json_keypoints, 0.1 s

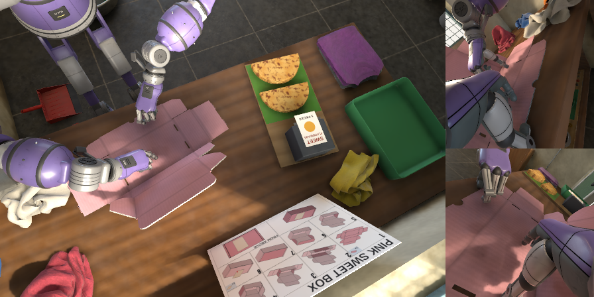R 561 -36 14, 2 0 -100, 3 100 0, 65, tips 15 -8 124, 14 100 125, 6 44 75, -10 40 66. L 416 78 2, 18 -7 -98, -60 78 -17, 30, tips 19 -15 107, 16 -77 108, 6 -44 74, -10 -40 66. Base. Camera 816 38 843, -18 22 -96, 55 83 8
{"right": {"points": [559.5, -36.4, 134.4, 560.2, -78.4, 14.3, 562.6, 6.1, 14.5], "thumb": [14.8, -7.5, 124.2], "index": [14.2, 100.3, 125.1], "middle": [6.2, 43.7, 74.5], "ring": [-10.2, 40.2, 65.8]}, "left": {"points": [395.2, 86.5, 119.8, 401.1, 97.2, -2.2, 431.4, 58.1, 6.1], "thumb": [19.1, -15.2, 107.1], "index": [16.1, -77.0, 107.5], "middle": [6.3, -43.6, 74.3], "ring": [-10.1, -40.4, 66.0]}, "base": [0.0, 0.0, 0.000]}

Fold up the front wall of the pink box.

{"right": {"points": [560.2, -38.4, 115.9, 559.7, -73.2, -4.1, 561.5, -3.3, -4.0], "thumb": [14.8, 7.5, 127.2], "index": [15.2, 86.3, 128.1], "middle": [6.2, 43.7, 71.6], "ring": [-10.2, 40.2, 62.8]}, "left": {"points": [384.3, 87.8, 113.5, 409.8, 97.3, -5.9, 437.7, 59.1, 7.2], "thumb": [14.1, -17.2, 107.1], "index": [15.9, -77.3, 107.0], "middle": [6.3, -43.5, 74.9], "ring": [-10.1, -40.4, 65.9]}}
